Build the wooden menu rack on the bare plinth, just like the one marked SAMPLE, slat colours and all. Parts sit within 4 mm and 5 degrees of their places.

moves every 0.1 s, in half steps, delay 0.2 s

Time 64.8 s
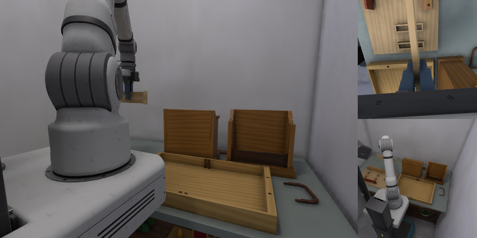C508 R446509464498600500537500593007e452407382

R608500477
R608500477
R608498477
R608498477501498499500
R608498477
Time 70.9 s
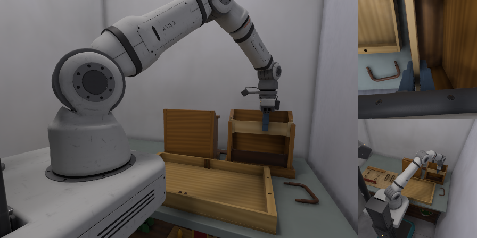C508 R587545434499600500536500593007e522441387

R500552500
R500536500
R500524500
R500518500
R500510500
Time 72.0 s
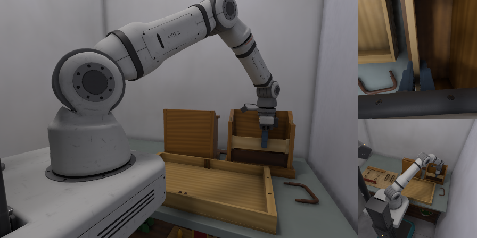C508 R586559434500600500536500593007e525447389

R500500500500500500519
hold
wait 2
R500500500
hold
hold
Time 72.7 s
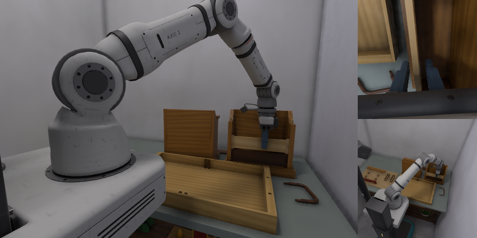C508 R587559434500600500536500593026e525447389

hold
R500488500
R500474500
R499448499
R499430496
R494430483
R487446465
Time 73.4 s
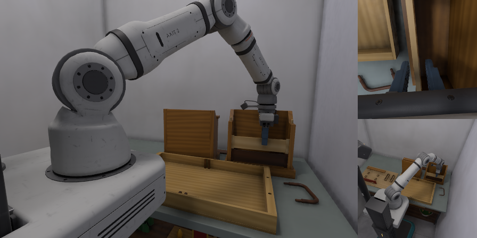C508 R586551434500600500536500593026e522442388

R473466438
R460484423500500500512
R441494432
R423500456
R405502486
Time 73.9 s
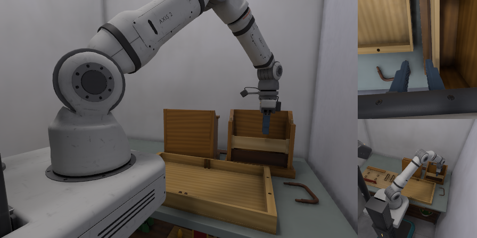C508 R580541421500600500536500593028e515428378

R394504506
R389506515
R390506516
R390506516
R390506516
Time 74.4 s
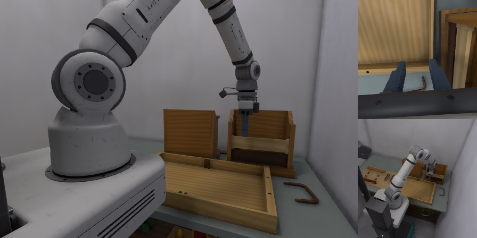C508 R554543419500600500536500593038e501418378

R390508516499502501500
R390506516
R390506516
R390506516501500501500
R390506516
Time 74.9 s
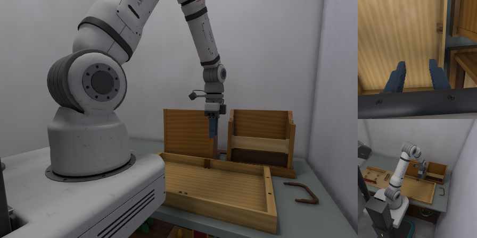C508 R525545424500600499537500593038e487412380

R390508516
R390508516
R389508518
R389506518
R391506518501502501500
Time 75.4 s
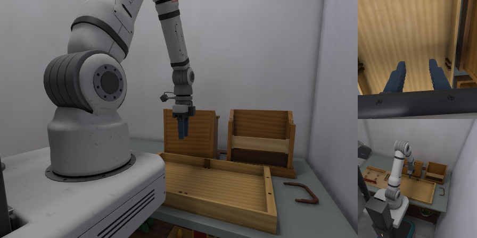C508 R497547428500600500537500593038e474409383

R391506518
R390506519
R389506518499500501500
R389508518
R389508518
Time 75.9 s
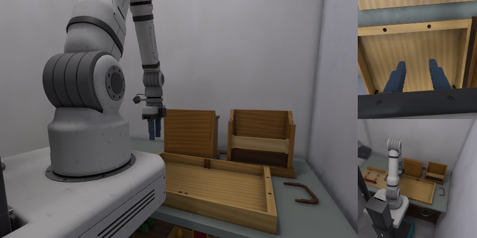C508 R468548432500600500537500593038e460409387

R390508519
R390506519
R390508519
R389508518501502501500
R389508518
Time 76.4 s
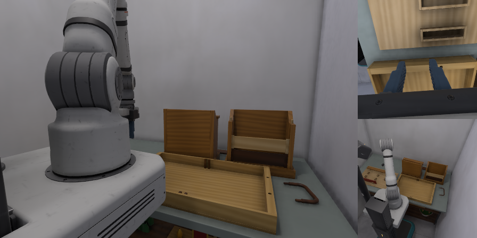C508 R439550436501600500537500593038e445412391

R389506520
R389506520
R387508519
R389508518
R390508519
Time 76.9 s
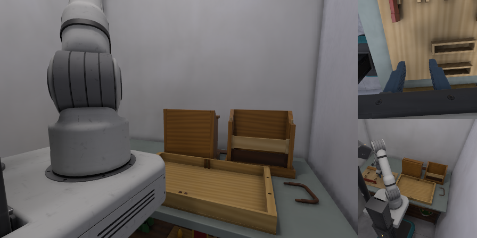C508 R410552441501600500538500592038e429417394

R391508518
R396508516499500501500
R407506513
R434504511
R459502508
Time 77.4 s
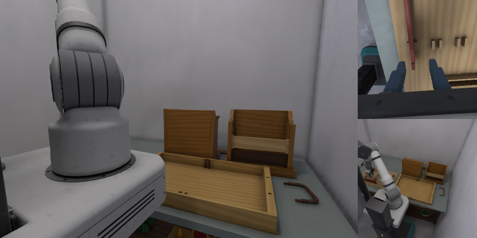C508 R382554445501600500538500592038e414425396

R480500503
hold
hold
hold
hold
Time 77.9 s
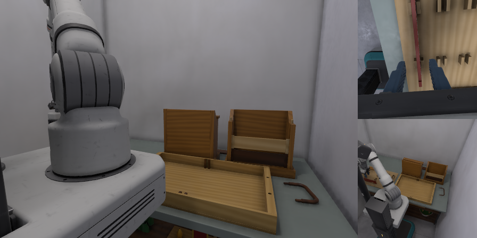C508 R374555446500600500538500592038e412427397

R500512500
R500526500
R500548500
R499566501
R500576500
R500572500
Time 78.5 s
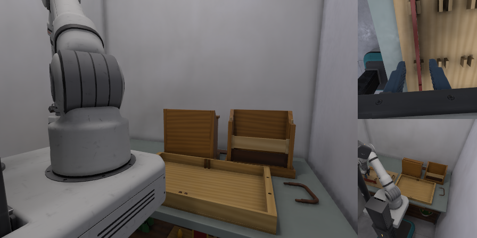C508 R374562446500600500538500592038e409432401

R500558500
R500542500
R500530500
R500524500
R500514500
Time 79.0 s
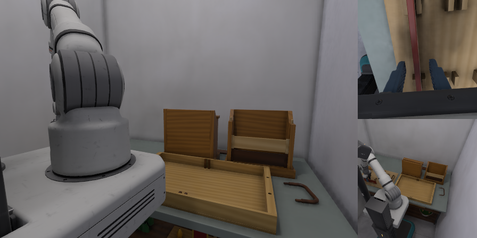C508 R374577446500600499538500592038e405442406

hold
hold
R500498500500502500462
hold
hold
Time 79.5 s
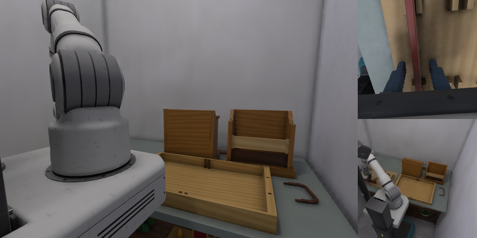C508 R374580446500600500538500592038e404443407

hold
hold
hold
hold
hold
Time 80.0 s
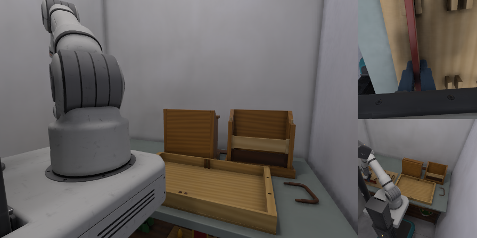C508 R374580446500600500539500592008e404443407

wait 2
R500486500
R500470500
R500442500
R500420500
R500400500
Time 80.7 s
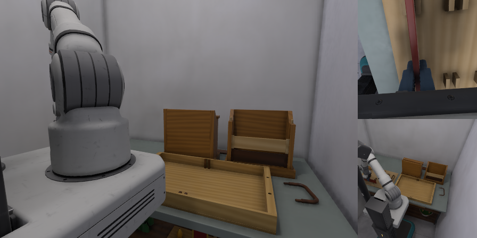C508 R374574446500600500539500592007e406439405

R500392500500498500500
R500386500
R500386500
R500386500500500500500
R500386500
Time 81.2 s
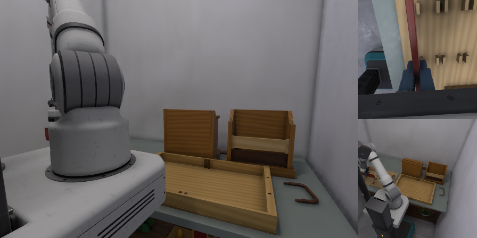C508 R374546446500600500538500592007e414423393

R501386501
R508388500
R528402499
R552422498
R582452496
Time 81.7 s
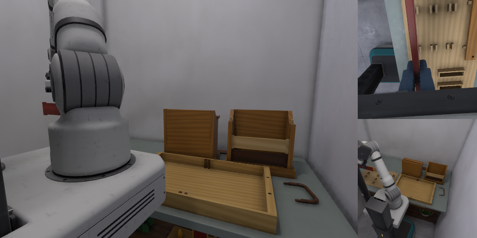C508 R377517446500600500538500592007e424411381

R602476492500498500500
R613490492
R614496494500500500500
R614500494
R614500494
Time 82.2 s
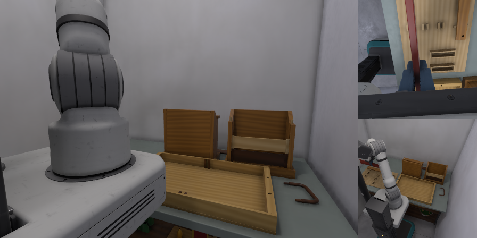C508 R402510445499600500538500593007e438404373

R616500492
R616500492
R614500494
R614500494
R614500494501498499500
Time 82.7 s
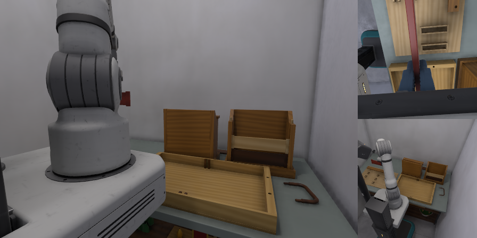C508 R432510443498600500538501593007e449401367

R614500494
R616500495
R616500495
R614500494
R616500492
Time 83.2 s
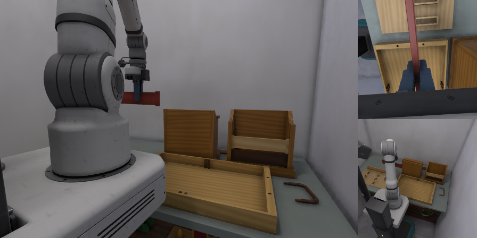C508 R462510441498600501537500593007e456400364

R617500494
R616500495
R616500495
R616500495500500500500
R616500495
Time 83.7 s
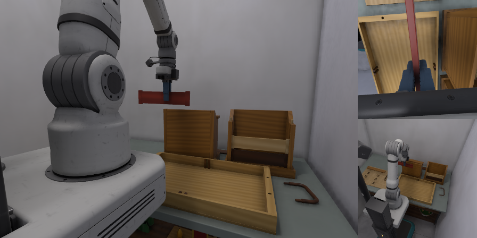C508 R492510439498600500537500593007e465401366

R616500495
R616500495
R616500495
R617502494
R617502494501498499500
